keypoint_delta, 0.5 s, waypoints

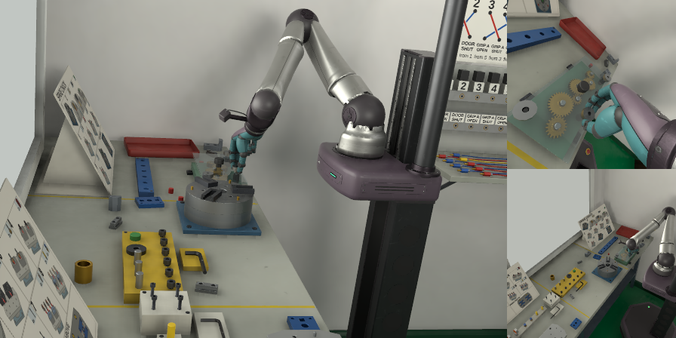R 21 560 1806, 1 100 0, -35 0 94, 20, tips 17 29 124, 24 65 126, 6 63 125, -10 43 56, -21 41 51. Base. Camera 631, 3 30 95, 99 -11 0

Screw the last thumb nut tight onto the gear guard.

R497499498474501514525501484t502518494i498489497m500494497r500500500l500500500 B500500500
